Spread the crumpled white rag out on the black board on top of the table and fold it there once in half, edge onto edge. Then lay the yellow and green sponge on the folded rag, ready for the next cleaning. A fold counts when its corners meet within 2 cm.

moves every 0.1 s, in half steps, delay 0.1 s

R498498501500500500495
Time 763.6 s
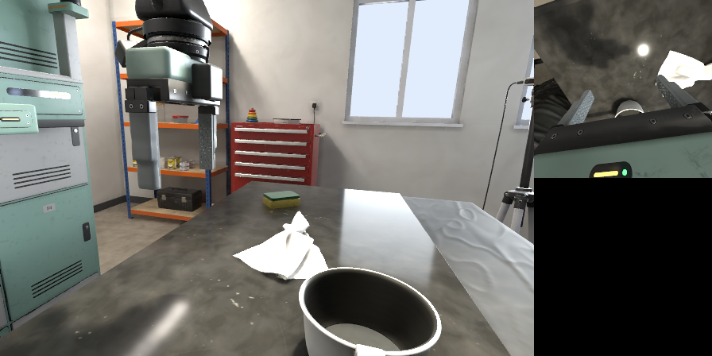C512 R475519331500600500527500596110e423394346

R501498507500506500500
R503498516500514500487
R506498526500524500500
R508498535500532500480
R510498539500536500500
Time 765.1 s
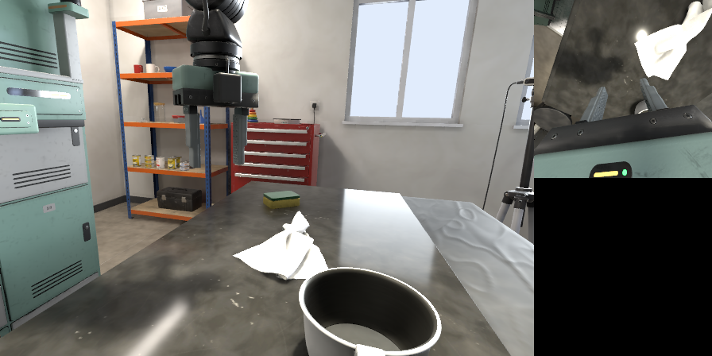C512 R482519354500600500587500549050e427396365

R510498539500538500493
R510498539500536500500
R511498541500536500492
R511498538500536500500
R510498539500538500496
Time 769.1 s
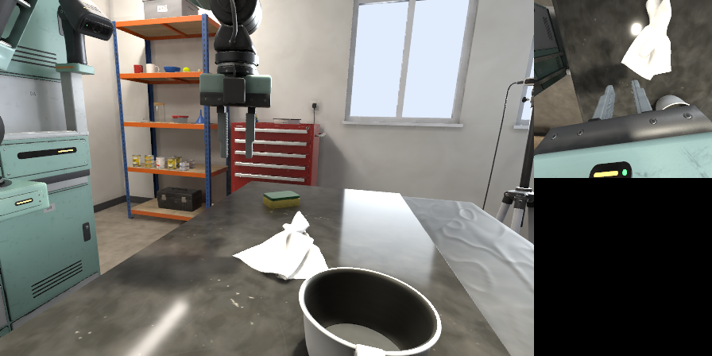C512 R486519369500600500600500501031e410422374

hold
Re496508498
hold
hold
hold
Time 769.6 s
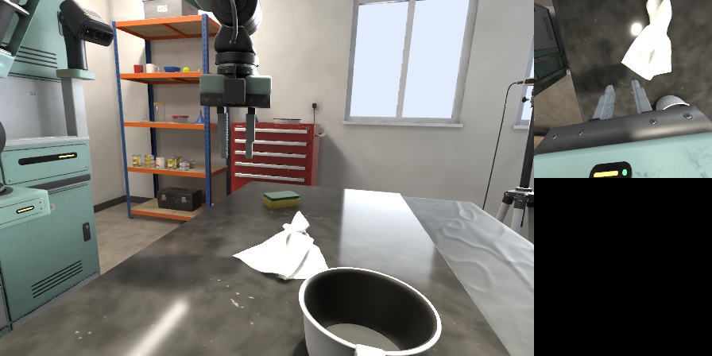C512 R486518369500600500600500501031e409424373

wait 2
R497504500
R498514501e498514501
R498526501e498528501
R500540500e498542501
R500550500e501546502
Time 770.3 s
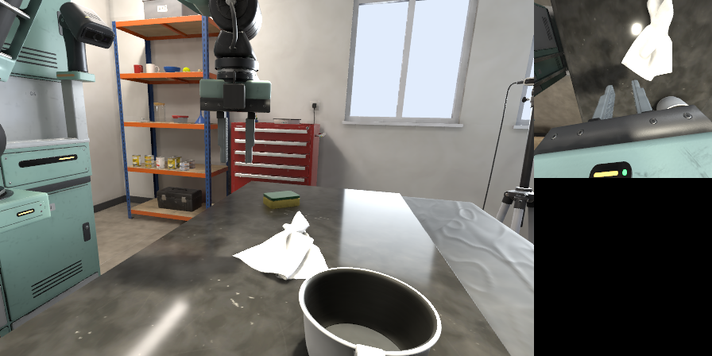C512 R486521369500600500600500501031e409427374

R498558501e504548502
R498554501e503546500
R498544501e499544498
R498540501e497544500
R498542501e497546500
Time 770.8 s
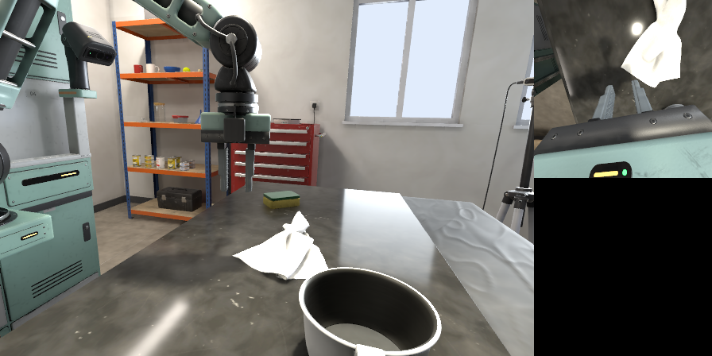C512 R486535369500600500600500501031e410440374

R500544500e498546501
R500544500e500546500
R498544501e500544500
R498544501e499544498
R498544501e498544501
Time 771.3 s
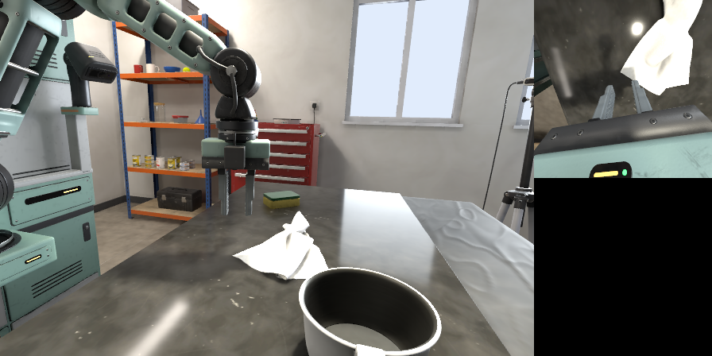C512 R486546369500600500600500501031e410451374

R500542500e498544501
R498542501e498544501
R498542501e499544498
R498538501e496544498
R498528501e493538498
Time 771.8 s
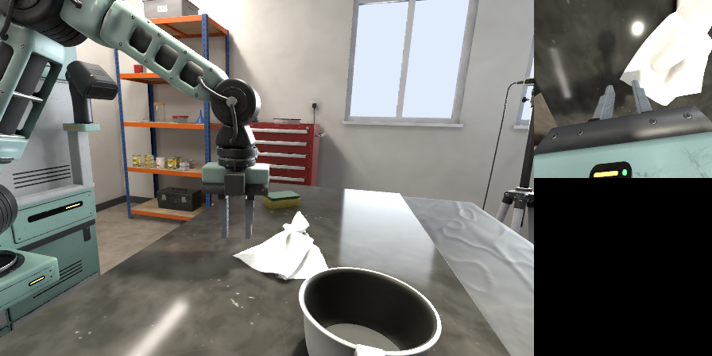C512 R486557369500600500600500501031e410462374

Re494522500
hold
hold
hold
hold
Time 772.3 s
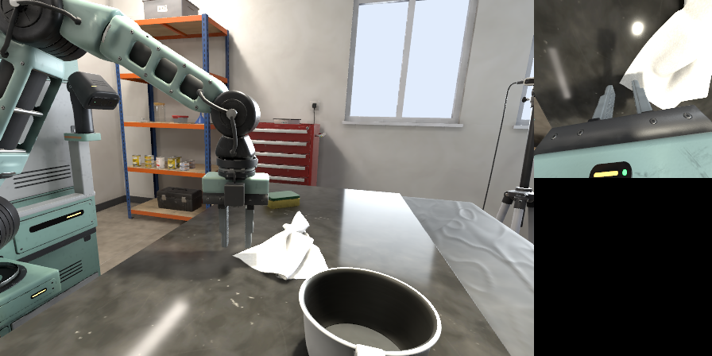C512 R486559369500600500600500501031e409465374

hold
R500502500
R502506499
R502510499
R500510500
R498510501
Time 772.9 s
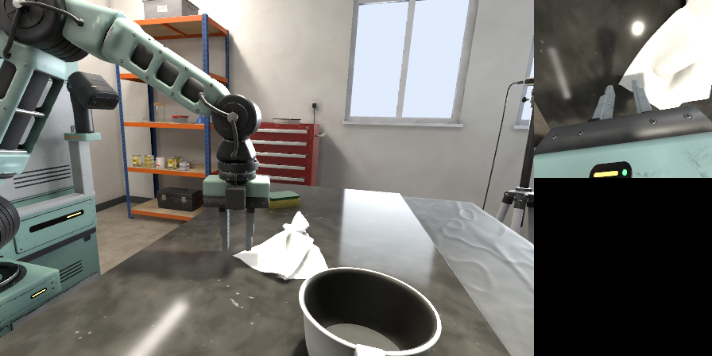C512 R487561369500600500600500501031e410465374

R498512501
R500512500
R499512498
R497510500
R498510501
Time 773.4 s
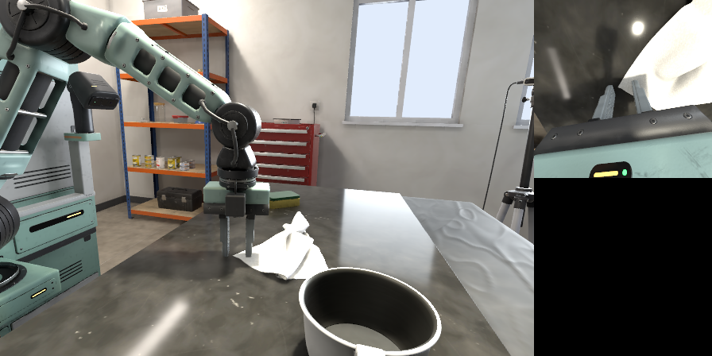C512 R486564369500600500600500501031e411466374

R498510501
R498498501
hold
hold
hold
hold
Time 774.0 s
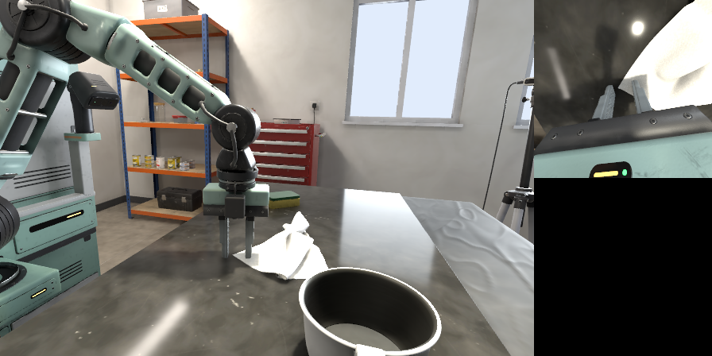C512 R486564369500600500600500501031e411466374

hold
R503500500500500500490
R506500500500500500479
R508500501
R508500501500500500469
R508502501
R507502502
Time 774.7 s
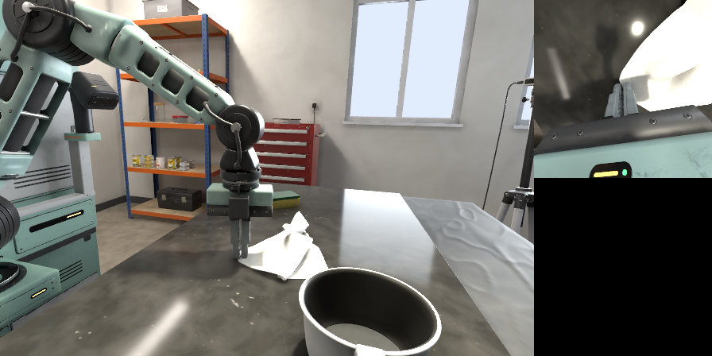C512 R488564369500600500600500501002e413467374

hold
hold
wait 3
R488474495
R473446486500498500500
R452424475500490497500
